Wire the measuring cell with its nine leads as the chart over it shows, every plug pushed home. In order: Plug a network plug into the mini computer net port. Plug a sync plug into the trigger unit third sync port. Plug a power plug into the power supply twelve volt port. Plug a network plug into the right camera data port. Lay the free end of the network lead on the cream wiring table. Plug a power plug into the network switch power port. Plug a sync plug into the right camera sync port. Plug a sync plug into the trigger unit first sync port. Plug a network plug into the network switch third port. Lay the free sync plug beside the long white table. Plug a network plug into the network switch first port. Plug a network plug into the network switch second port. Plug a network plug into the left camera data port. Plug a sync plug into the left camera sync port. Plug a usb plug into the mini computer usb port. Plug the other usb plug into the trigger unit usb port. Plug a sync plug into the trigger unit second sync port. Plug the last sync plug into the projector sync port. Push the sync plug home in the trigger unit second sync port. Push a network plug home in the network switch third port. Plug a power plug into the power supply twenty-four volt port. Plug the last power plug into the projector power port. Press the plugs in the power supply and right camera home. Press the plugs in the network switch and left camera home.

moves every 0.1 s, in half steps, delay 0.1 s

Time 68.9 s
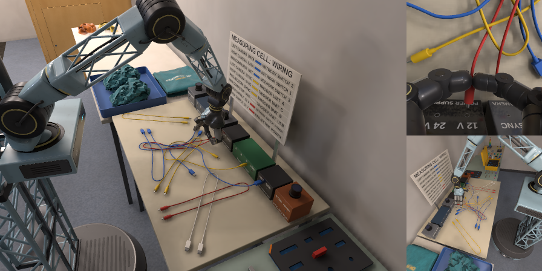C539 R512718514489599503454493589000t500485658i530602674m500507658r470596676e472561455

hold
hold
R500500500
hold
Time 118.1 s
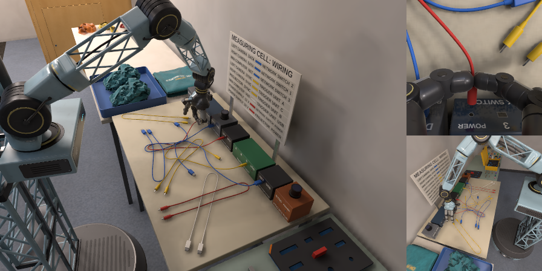C539 R496720555489599502457494590000t500487657i530594676m500508660r470595676e466568483

R508498502502502501500
R515494507
R515496505
R507500504
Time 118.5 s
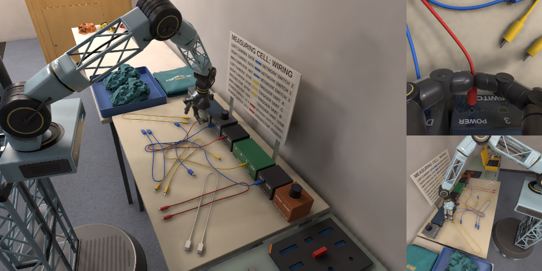C539 R498720556489599503458493590000t500487657i530594676m500508660r470595676e466568483

R503504503
R505504504
R508502502501498498500
R508500502501496498500
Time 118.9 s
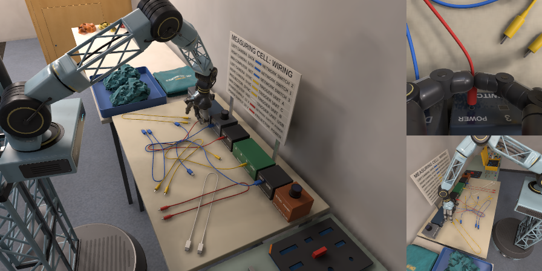C539 R499721557489599503458493590000t500487657i530594676m500508660r470595676e467570483

R505496504500496500500
R505494504500496500500
hold
R504496501
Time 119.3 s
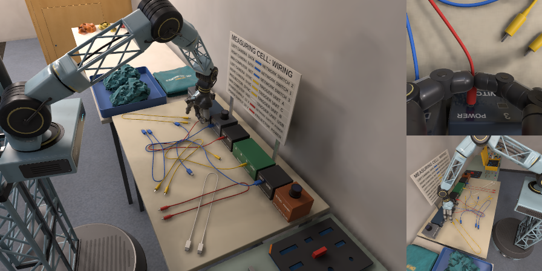C539 R499720557489599502455493589000t500487658i530594676m500508660r470595676e467570483

hold
hold
R505496504500496500500
R508496507500494500500
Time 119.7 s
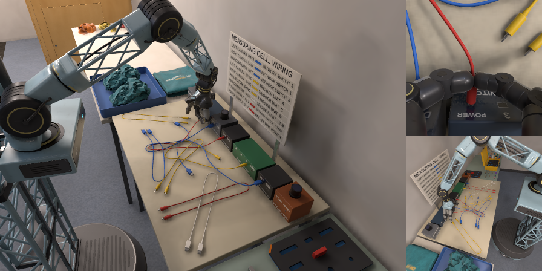C539 R499720557489599502455493589000t500487658i530594676m500508660r470595676e467570483

R510496507500494500500
R512496508501496498500
R515496507501496498500
R517498507
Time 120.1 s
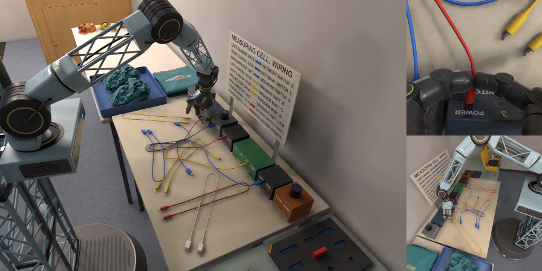C539 R500720558489599502451493587000t500487658i530594676m500508660r470595676e467571483

R513498506
hold
hold
R503496503m500489494
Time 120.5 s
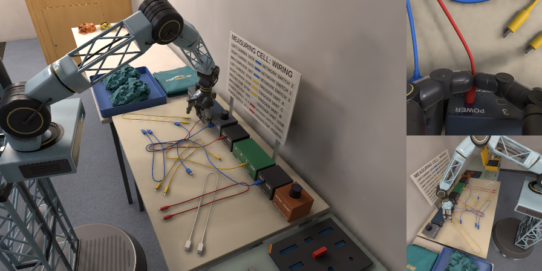C539 R501720558489599502451493587000t500487658i530594676m500508660r470595676e468572483

R499496502t500504497i500508496m500493496r500508496
R498496499t500499499i500520489m500501499r500510495
R496496499t500495500i500520489m500507500r500526484
R496494499t500495500i500520486m500509500r500518489
